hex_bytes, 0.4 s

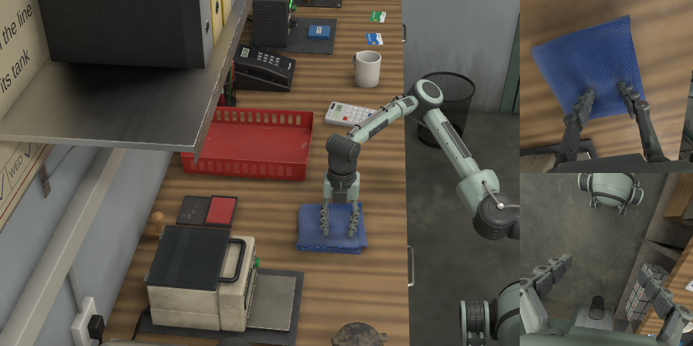R 765 1014 1683, 0 100 0, -99 0 14, 116. L 162 1224 1347, 0 100 0, 99 0 -14, 50. Camera 1256, -2 61 79, 100 3 0

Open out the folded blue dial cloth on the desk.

80080080080080080000064D9D280380080080090C
